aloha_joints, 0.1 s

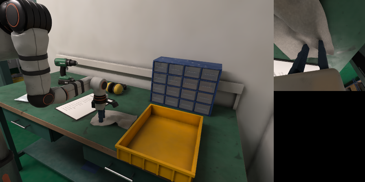R joints -8 -3 98 -4 -91 -115, 319 -212 835, -2 -1 -100, -91 -42 2, 36. Torso joints 914. Camera -260 -701 1329, 83 40 -39, 45 -89 4
[-0.137, -0.056, 1.716, -0.063, -1.595, -2.010, 0.37, 0.914]

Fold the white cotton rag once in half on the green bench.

[-0.134, -0.055, 1.706, -0.061, -1.588, -2.010, 0.27, 0.914]
